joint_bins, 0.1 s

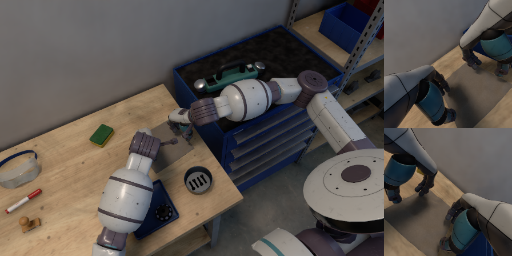R joints 127 15 -80 102 -121 87 -111, 734 179 57, -1 -1 -100, 96 27 -1, 50, tips 21 23 153, 30 93 154, 6 93 154. L joints 109 69 -57 118 68 -80 42, 718 331 58, -1 -1 -100, -100 7 1, 49, tips 21 -23 153, 30 -93 154, 6 -93 155. Torso joints 281. Camera 121 438 1032, 51 -26 -82, -49 -87 -3

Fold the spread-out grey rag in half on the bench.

128 127 128 123 128 126 125 108 128 128 128 128 128 128 128 128 128 128 125 128 123 127 128 126 107 128 128 128 128 128 128 128 128 128 128
